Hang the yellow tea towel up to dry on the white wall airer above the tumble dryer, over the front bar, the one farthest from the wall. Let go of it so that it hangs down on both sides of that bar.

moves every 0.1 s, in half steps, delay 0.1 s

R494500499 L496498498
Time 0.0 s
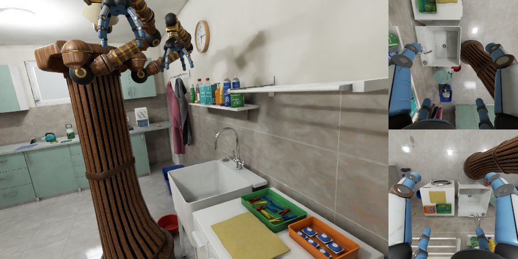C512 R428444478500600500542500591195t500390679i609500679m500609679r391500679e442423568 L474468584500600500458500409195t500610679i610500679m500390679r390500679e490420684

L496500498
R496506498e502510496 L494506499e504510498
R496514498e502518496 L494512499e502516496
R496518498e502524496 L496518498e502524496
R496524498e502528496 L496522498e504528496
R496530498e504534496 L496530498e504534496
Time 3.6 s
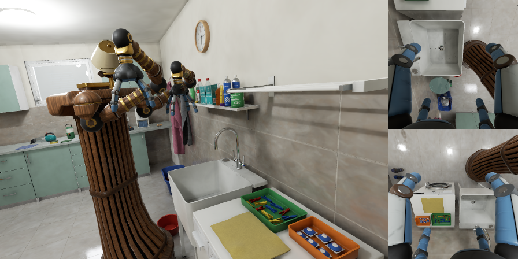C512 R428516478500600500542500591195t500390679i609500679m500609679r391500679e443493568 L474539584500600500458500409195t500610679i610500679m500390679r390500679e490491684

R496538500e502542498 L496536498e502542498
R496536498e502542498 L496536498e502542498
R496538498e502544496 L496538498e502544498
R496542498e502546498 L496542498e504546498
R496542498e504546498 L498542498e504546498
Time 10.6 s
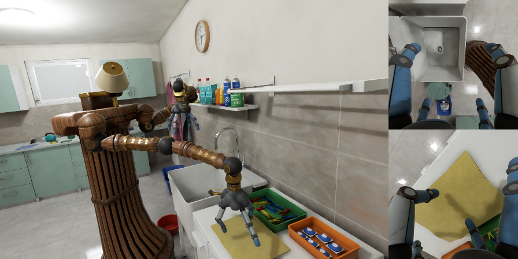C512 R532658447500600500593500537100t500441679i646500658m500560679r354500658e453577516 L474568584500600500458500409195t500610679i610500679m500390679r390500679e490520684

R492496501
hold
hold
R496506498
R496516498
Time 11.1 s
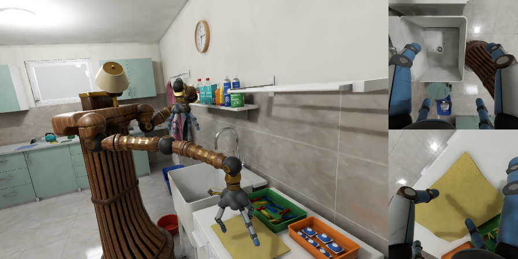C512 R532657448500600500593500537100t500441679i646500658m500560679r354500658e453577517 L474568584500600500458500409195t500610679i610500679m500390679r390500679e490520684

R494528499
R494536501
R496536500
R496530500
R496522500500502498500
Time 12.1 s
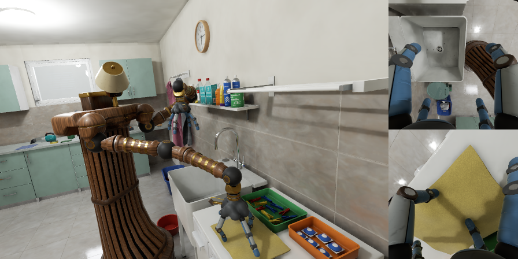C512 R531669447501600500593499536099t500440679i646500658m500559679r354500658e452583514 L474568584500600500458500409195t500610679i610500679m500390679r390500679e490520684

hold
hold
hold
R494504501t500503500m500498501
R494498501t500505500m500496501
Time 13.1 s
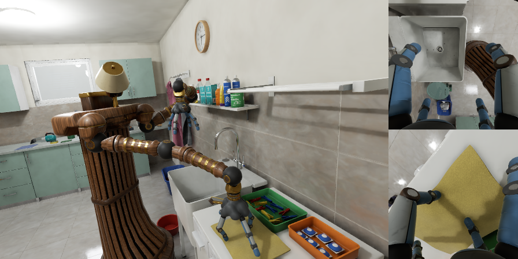C512 R532669447501600500593499536088t500447679i646500658m500555679r354500658e452582515 L474568584500600500458500409195t500610679i610500679m500390679r390500679e490520684

Rt500505500m500494500
Rt500505500m500494500
Rt500505500m500494500
Rt500506500m500493500
Rt500506499m500493499
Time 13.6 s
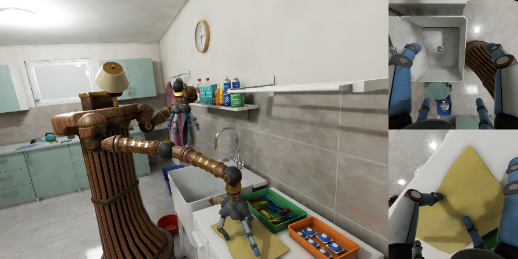C512 R532669447501600500593499536076t500454679i646500658m500550680r354500658e452582515 L474568584500600500458500409195t500610679i610500679m500390679r390500679e490520684

Rt500506499m500493499
Rt500506500m500493499
hold
Rt500505500m500494500
Rt500506500m500495500
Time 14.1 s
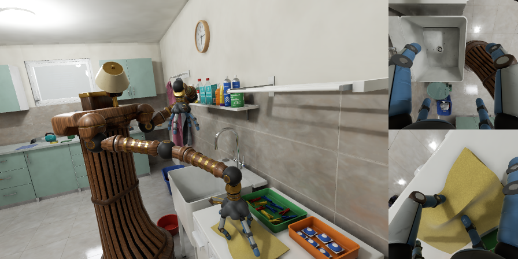C512 R532669447501600500593499536062t500461679i646500658m500543679r354500658e452582515 L474568584500600500458500409195t500610679i610500679m500390679r390500679e490520684

Rt500506500m500494500
Rt500506500m500494500
Rt500506500m500494500
Rt500506499m500493499
Rt500506499m500493499
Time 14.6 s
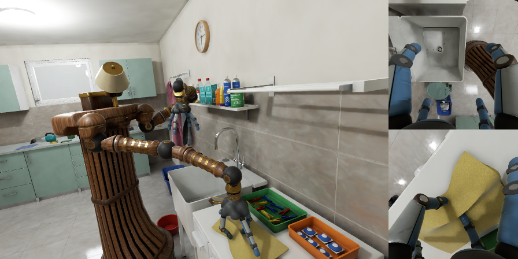C512 R532668447501600500593499536048t500470679i646500658m500537680r354500658e452582515 L474568584500600500458500409195t500610679i610500679m500390679r390500679e490520684

Rt500506499m500493499
Rt500505500m500494500
Rt500504500m500494500
Rt500505500m500494500
Rt500505500m500493499
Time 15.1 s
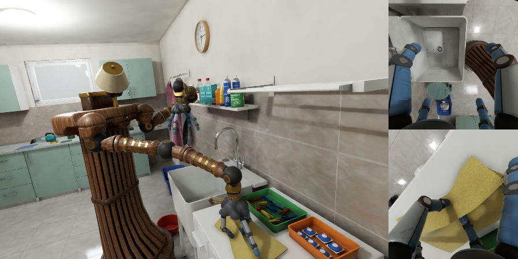C512 R532668447501600500593499536035t500476679i646500658m500531680r354500658e452582515 L474568584500600500458500409195t500610679i610500679m500390679r390500679e490520684

Rt500506500m500493499
Rt500506499m500497499
Rt500503499m500496499
Rt500512493i497500502m500481491r503500503
Rt500522487i494500505m500467481r506500505
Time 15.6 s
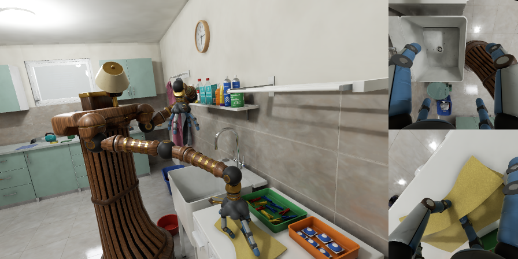C512 R532668447501600500593499536028t500481680i646500658m500529680r354500658e452582515 L474568584500600500458500409195t500610679i610500679m500390679r390500679e490520684

Rt500527482i492500506m500459472r507500506
Rt500521486i492500506m500469478r508500506
Ri492500506m500469478r508500506
Ri492500505r508500506
Ri492500505r508500505
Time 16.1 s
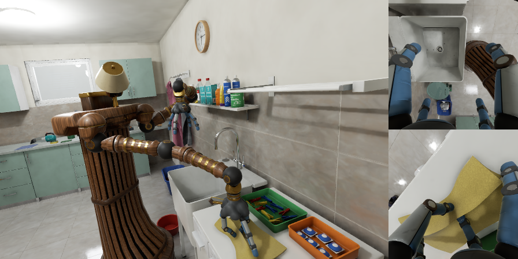C512 R531669447500600500593500536008t500490675i635500666m500517675r365500666e452583515 L474568584500600500458500409195t500610679i610500679m500390679r390500679e490520684

Ri492500505r508500505
Ri492500505r508500505
Ri492500505r508500505
Ri491500504r508500504
Ri491500504r505500503
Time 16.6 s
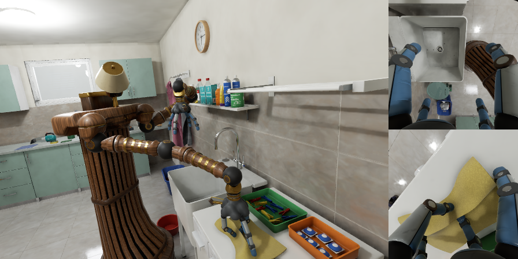C512 R531669447500600500593500536008t500490675i623500673m500517675r376500674e452583515 L474568584500600500458500409195t500610679i610500679m500390679r390500679e490520684

Rr504500502
Rr504500501
Rr502500501
Rr503500501
Rr503500501
Ri499500501m500470479r503500501
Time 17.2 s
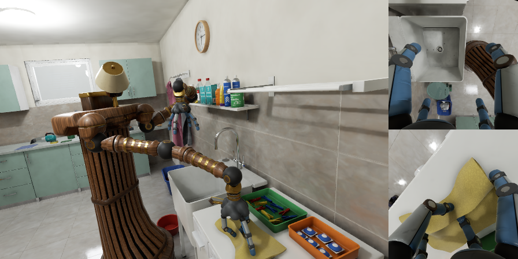C512 R532669447500600500593500536008t500490675i617500676m500517675r381500676e452583515 L474568584500600500458500409195t500610679i610500679m500390679r390500679e490520684

Rt500510492i507500497m500479486r494500497
Rt500494500i519500489m500497498r483500490
Rt500482503i518500489m500511503r478500487
Rt500482504i520500486m500514504r480500487
Rt500484503i514500489m500515504r485500489
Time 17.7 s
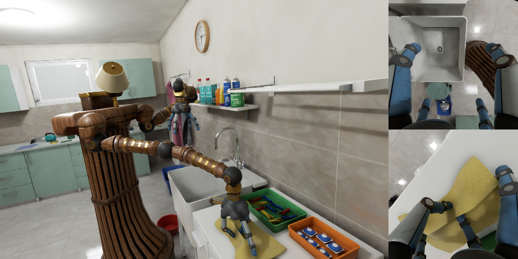C512 R532669447500600500593500536017t500482676i632500668m500518675r369500669e452583515 L474568584500600500458500409195t500610679i610500679m500390679r390500679e490520684

Rt500490502m500512503
Rt500494501m500509502
Rt500499500m500503501
Rt500509497i499500502m500489496r501500501
Rt500519492i497500503m500475488r504500503
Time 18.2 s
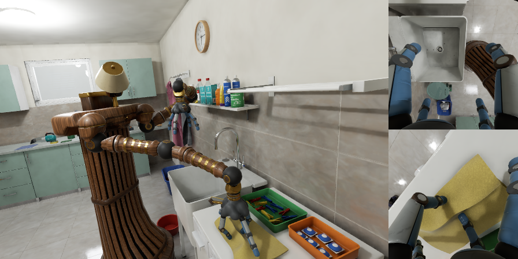C512 R531669447501600500593499536046t500466679i645500657m500532678r355500659e452582515 L474568584500600500458500409195t500610679i610500679m500390679r390500679e490520684

R498500500t500526486i492500506m500465479r507500506
Rt500518490i490500508m500474484r508500507
Rt500507497i491500507m500489494r508500506
R496498500500500500500t500501501i495500503m500497500r508500506
Rt500499502i497500502m500501502r508500506
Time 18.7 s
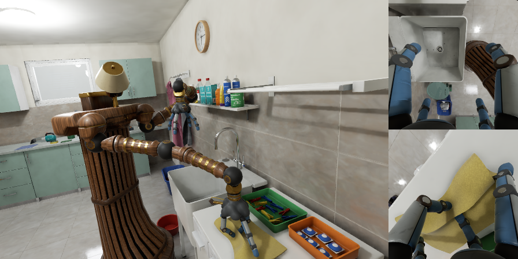C512 R532669447500600500593500536012t500482673i632500669m500514671r364500666e452583514 L474568584500600500458500409195t500610679i610500679m500390679r390500679e490520684

R496498500t500498502m500502503r508500505
Rm500503503r503500502
Rt500499501i504500497m500503502r498500499
R496498500t500499501i507500495m500503502r492500494
Rt500498501i509500494m500504502r490500493
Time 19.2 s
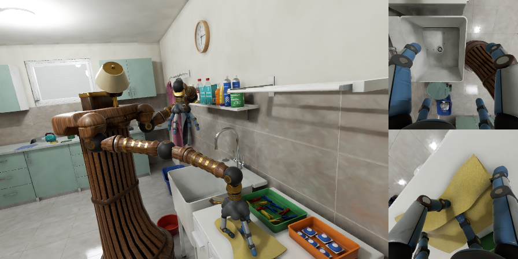C512 R532669447500600500593500536020t500478676i626500673m500518675r374500673e452583514 L474568584500600500458500409195t500610679i610500679m500390679r390500679e490520684

Rt500498501i511500492m500504502r492500494
R496498500i511500492r497500497
R496494500t500499501i508500493m500503502r497500498
R496488500i507500494m500503502r497500498
R496484500t500499501i506500495r496500497
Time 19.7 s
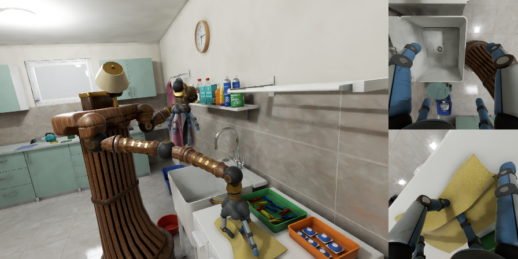C512 R532669448500600500593500536025t500476678i637500666m500521677r365500666e452582514 L474568584500600500458500409195t500610679i610500679m500390679r390500679e490520684

R496484500r495500496
R496484500t500495501i511500490m500507501
R496484500t500495500i508500493
Ri505500496r495500496
Ri505500496r496500496
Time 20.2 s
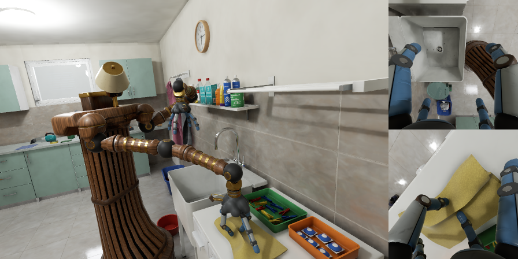C512 R532665447500600500593500536036t500471679i642500661m500527679r358500661e452580515 L474568584500600500458500409195t500610679i610500679m500390679r390500679e490520684

Ri502500498
Rr496500496
Rt500502500m500496499r496500497
Rt500505500m500494499
Rm500494500
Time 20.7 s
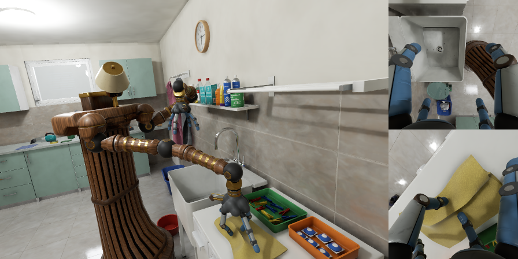C512 R532665447500600500593500536039t500470679i643500660m500529679r357500660e452580515 L474568584500600500458500409195t500610679i610500679m500390679r390500679e490520684

Rt500505500m500496500
Rt500504500m500496500
Rt500504500m500495500
Rt500505500m500495500
Rt500505500m500495500
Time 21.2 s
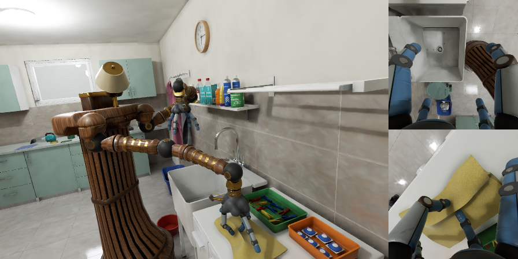C512 R532665448500600500593500536024t500478679i643500660m500522679r354500658e452580515 L474568584500600500458500409195t500610679i610500679m500390679r390500679e490520684

Rt500505500m500495500
Rt500505500m500495500
Rt500505500m500494500
Rt500505500m500494500
Rt500506499m500493499
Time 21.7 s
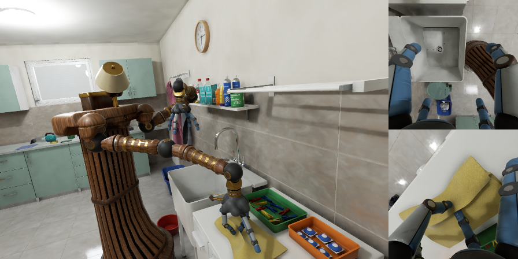C512 R532665448500600500593500536012t500484680i643500660m500516680r354500657e452580515 L474568584500600500458500409195t500610679i610500679m500390679r390500679e490520684

Rt500507499m500492499
Rt500508496m500489494r501500501
Rt500519489i499500500m500473483r505500505
Rt500530480i496500503m500459469r507500506
Rt500532478i493500506m500456465r507500506
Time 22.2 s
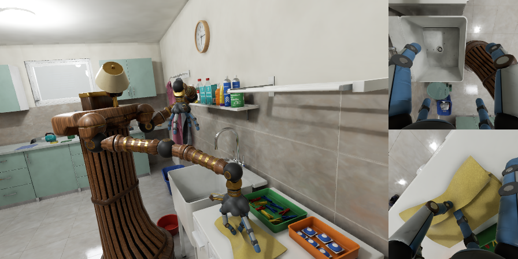C512 R532665448500600500593500536006t500487680i642500661m500513681r355500658e452580515 L474568584500600500458500409195t500610679i610500679m500390679r390500679e490520684

Ri494500505r509500507
Ri495500503r507500505
Ri496500503
Ri498500502r502500501
hold
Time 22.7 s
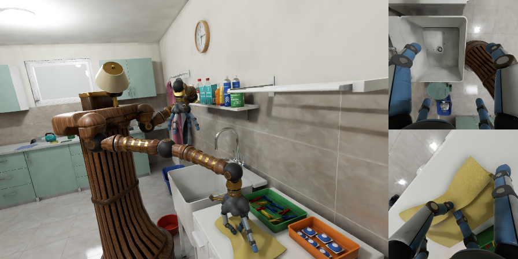C512 R532665448500600500593500536003t500488680i629500671m500511680r371500671e452580515 L474568584500600500458500409195t500610679i610500679m500390679r390500679e490520684

R494496501r498500499
R494492501i498500501
R496488502i496500502
R496478500i496500503
R494466501i495500502
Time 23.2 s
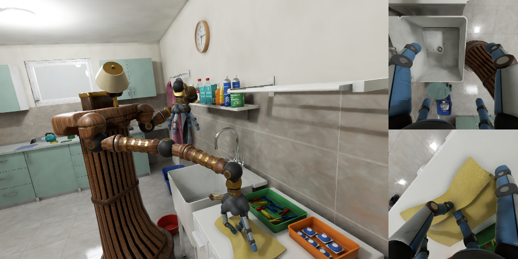C512 R532663448500600500593500536003t500488680i627500672m500511680r373500672e453580515 L474568584500600500458500409195t500610679i610500679m500390679r390500679e490520684

R492450503
R489436507500500498500i502500498
R485418512502502498500
R484406516502502498500
R484400516502502496500
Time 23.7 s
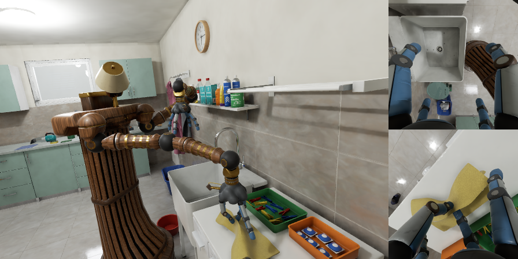C512 R531649449502600501593498535003t500488680i621500676m500511680r372500672e454571523 L474568584500600500458500409195t500610679i610500679m500390679r390500679e490520684

R482398516502502496500
R482396516503500494500
R486396516503500490500
R486396516503500486500e495450529
R487396515504500481500e494450523
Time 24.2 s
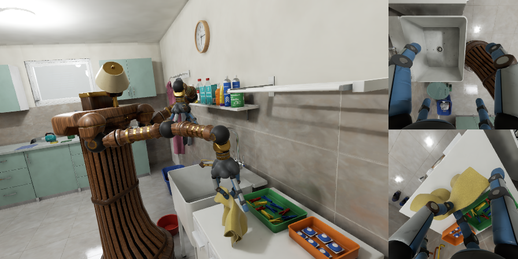C512 R527620454509600502593490535003t500488680i622500675m500511680r372500672e455555534 L474568584500600500458500409195t500610679i610500679m500390679r390500679e490520684

R487396515504498479500
R487396515504498479500
R489396515504500479500
R487396513504500479500
R487398515504498479500
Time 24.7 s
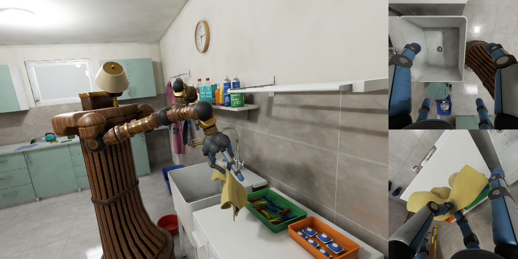C512 R525592459529596506589471535003t500489680i622500675m500512680r372500672e452538544 L474568584500600500458500409195t500610679i610500679m500390679r390500679e490520684

R489398515506498479500
R489398515506498479500
R487400513504500479500
R487410513504500481500e484468506
R489422513504498483500e498494500
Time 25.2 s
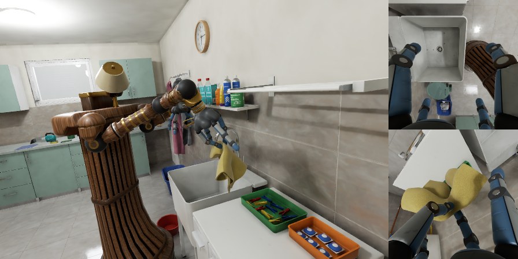C512 R524563463547588510581452534003t500489679i622500675m500512681r372500672e445521549 L474568584500600500458500409195t500610679i610500679m500390679r390500679e490520684

R493446507503498488500e502500496
R496470502501500492500
R496486500
R496494500
hold
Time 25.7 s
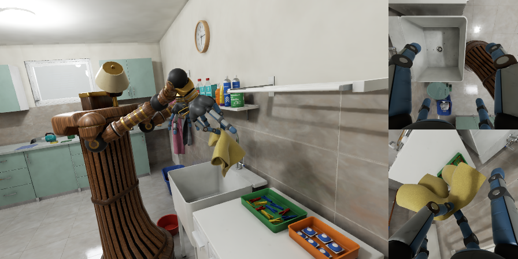C512 R523550465555582511576444533003t500490679i622500675m500513681r372500672e444518551 L474568584500600500458500409195t500610679i610500679m500390679r390500679e490520684

hold
hold
R496498498
hold
hold
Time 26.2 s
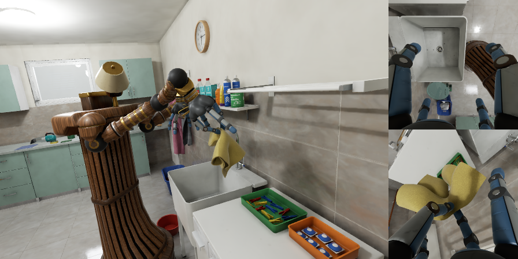C512 R523550465555582511576444533003t500490679i622500675m500513681r372500672e444518550 L474568584500600500458500409195t500610679i610500679m500390679r390500679e490520684

hold
hold
hold
hold
hold
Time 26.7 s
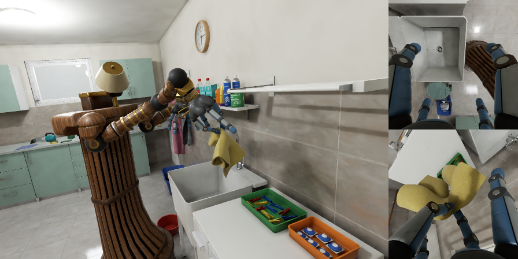C512 R523550465555582511576444533003t500490679i622500675m500513681r372500672e444518550 L474568584500600500458500409195t500610679i610500679m500390679r390500679e490520684

hold
hold
hold
hold
hold
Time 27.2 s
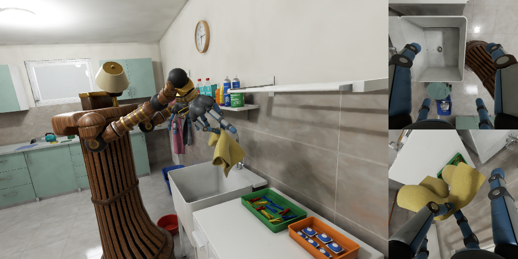C512 R523550465555582511576444533003t500490679i622500675m500513681r372500672e444518550 L474568584500600500458500409195t500610679i610500679m500390679r390500679e490520684

hold
hold
hold
R496494498 L496494498
R496488498e503496490 L496488498e502494498
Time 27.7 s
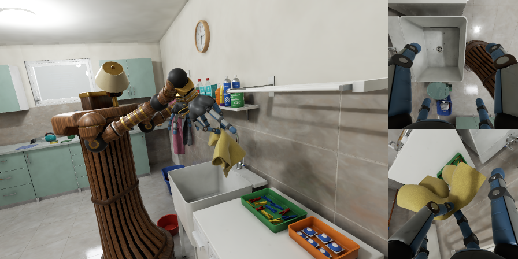C512 R523550465555582511576444533003t500490679i622500675m500513681r372500672e444518550 L474568584500600500458500409195t500610679i610500679m500390679r390500679e490520684

R496482498e503488492 L496482500e504486498
R496476498e503480492 L496476500e504480498
R496470500e503474492 L496470498e504474496
R496464500e503468492 L496464498e504468496
R496456498e503464492 L496458498e504464496
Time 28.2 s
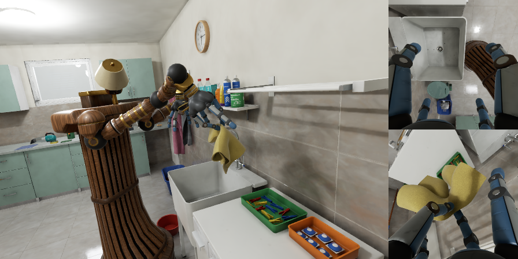C512 R523545465555582511576444533003t500490679i622500675m500513681r372500672e444513550 L474563584500600500458500409195t500610679i610500679m500390679r390500679e490515684

R496452498e503462490 L496452498e502462496
R496450498e501460488 L496450498e502460496
R496452498e501462490 L496454500e502462496
R494458499e503464492 L496458500e504464498
R496458498e503464492 L498458498e504464496
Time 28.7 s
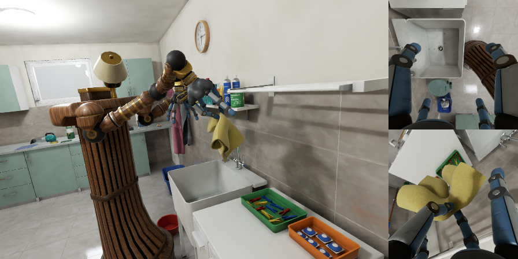C512 R523532465555583511576444533003t500490679i622500675m500513681r372500672e443501550 L474550584500600500458500409195t500610679i610500679m500390679r390500679e489503684

R496460498e503464492 L498462498e504464496
R496460498e503466492 L496462498e504464496
R496458498e503464492 L496458498e504464496
R496460498e503464492 L496458498e504464498
R494458501e503464492 L496458500e504464498
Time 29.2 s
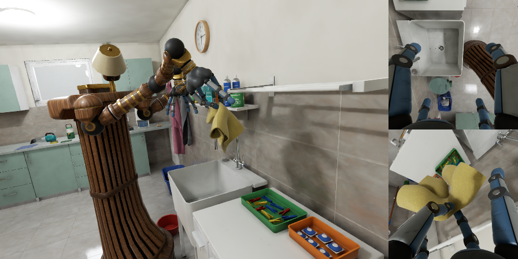C512 R523521465555583511576444533003t500490679i622500675m500513681r372500672e443490550 L474539584500600500458500409195t500610679i610500679m500390679r390500679e490492684

R494460501e503466492 L496460500e504464498
R496456498e503464490 L496458498e504464496
R496458498e503464490 L496458498e504464496
R496460498e503464492 L496460498e504464496
R496462498e503466492 L496462498e504464496
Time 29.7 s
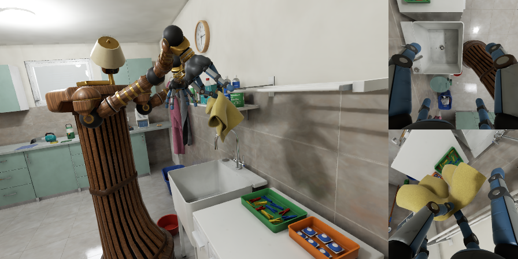C512 R523509465555583511576444533003t500490679i622500675m500513681r372500672e443479550 L474528584500600500458500409195t500610679i610500679m500390679r390500679e490481684

R496460498e503466492 L496460498e504464496
R496460498e503466492 L496460498e504464496
R496456500e503464490 L496456498e504464496
R494456501e503464490 L496458498e504464496
R494458499e503464490 L496460498e504464498
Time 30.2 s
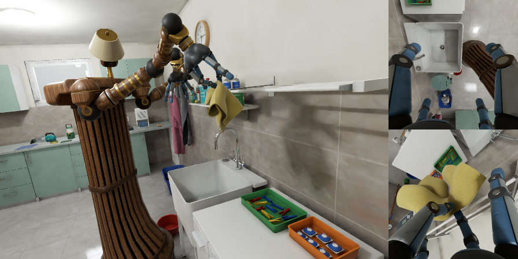C512 R523499465555583511576444533003t500490679i622500675m500513681r372500672e443468550 L474517584500600500458500409195t500610679i610500679m500390679r390500679e490470684

R496462498e503466490 L496462500e504466498
R496462498e503466490 L496462498e504466498
R496462498e503466492 L496462498e504466496
R494458499e503466490 L494458499e504464496
R494460499e503468490 L494458499e504466496
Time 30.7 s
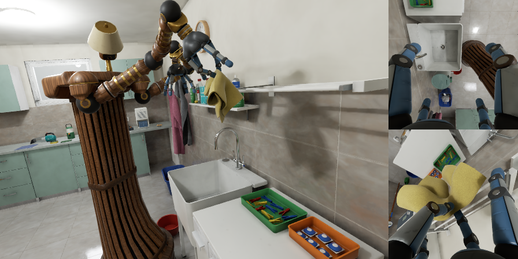C512 R523488465555582511576444533003t500490679i622500675m500513681r372500672e443457550 L474506584500600500458500409195t500610679i610500679m500390679r390500679e489459684

R496462498e503468490 L496462498e504468496
R496464498e503468490 L496464498e504468496
R496464498e505470491 L496466498e506470497
R494460499e505466491 L496460498e504466496
R494458501e503464492 L496458498e504464496
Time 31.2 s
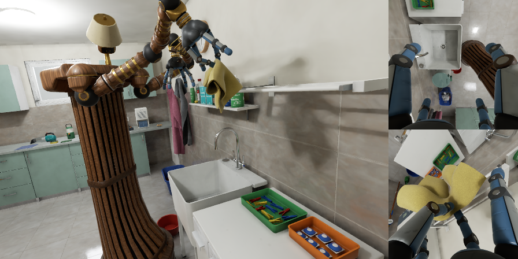C512 R523478465555583511576444533003t500490679i622500675m500513681r372500672e443447550 L474496584500600500458500409195t500610679i610500679m500390679r390500679e490449684

R494458501e503464490 L496458498e504464496
R496458498e503466490 L494460501e504466498
R496460498e505466489 L494462501e504466498
R496460498e505466489 L496460498e504464496
R496460498e503464490 L496458498e504464496
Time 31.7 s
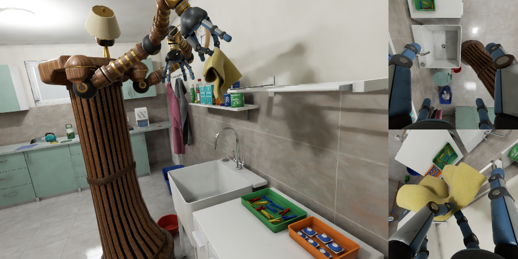C512 R523467465555583511576444533003t500490679i622500675m500513681r372500672e443436550 L474485584500600500458500409195t500610679i610500679m500390679r390500679e490438684

R494460499e503466490 L496460498e504464496
R494464499e505468491 L496464498e504468496
R494470499e505470493 L496470498e506470495
R496478498e505478491 L496478498e506478495
R496484500e505488489 L496484498e504488496
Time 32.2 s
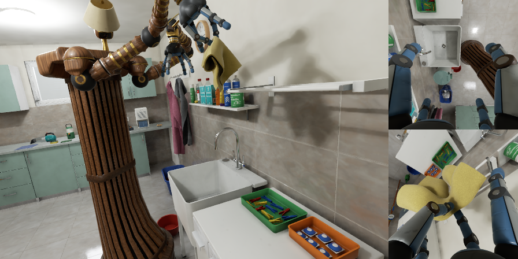C512 R523457465555582511576444533003t500490679i622500675m500513681r372500672e443425550 L474475584500600500458500409195t500610679i610500679m500390679r390500679e490427684

R496490500 L496490498
R496494498
hold
hold
hold
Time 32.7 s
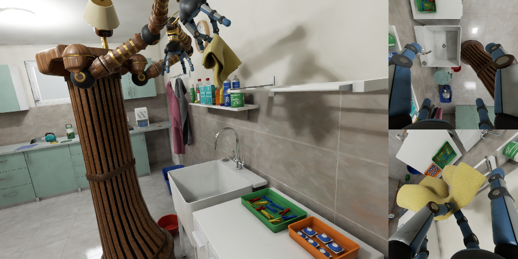C512 R523455465555583511576444533003t500490679i622500675m500513681r372500672e444423551 L474473584500600500458500409195t500610679i610500679m500390679r390500679e490425684

hold
L494498499
hold
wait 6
R494500499 L496500498
R494508499e505514489 L496508498e504514496
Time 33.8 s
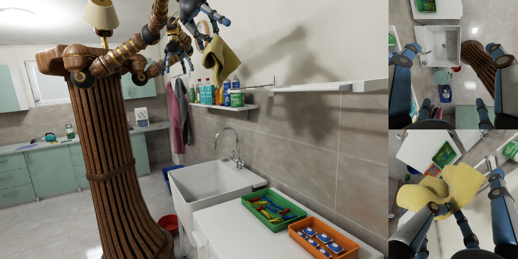C512 R523455465555582511576444533003t500490679i622500675m500513681r372500672e444423551 L474473584500600500458500409195t500610679i610500679m500390679r390500679e490425684

R496520498e505526489 L496520498e504524496
R496528498e503536490 L496528498e504534496
R496536498e503542490 L496534498e504542496
R496544498e503546490 L496542498e504546496
R496550498e505550491 L496550498e506550497
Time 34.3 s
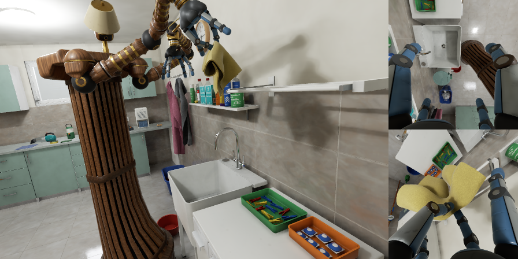C512 R523463465555583511576444533003t500490679i622500675m500513681r372500672e444430551 L474481584500600500458500409195t500610679i610500679m500390679r390500679e490432684

R494546499e505548493 L494548499e506550497
R494540501e503546492 L494542499e504544496
R494536501e503544490 L494538499e504544496
R494538499e503544490 L496538498e504546496
R494540499e503546490 L496538498e504546496
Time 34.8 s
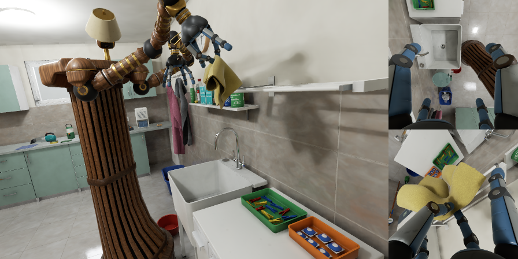C512 R523476466555582511576444533003t500490679i622500675m500513681r372500672e444442551 L474494584500600500458500409195t500610679i610500679m500390679r390500679e490444684

R496542498e505548489 L496540498e504546498
R496538498e503546490 L496538498e504544498
R496538498e503544490 L496540498e504544498
R494536499e503544490 L496538500e504544496
R494538499e503544490 L496538500e504544496
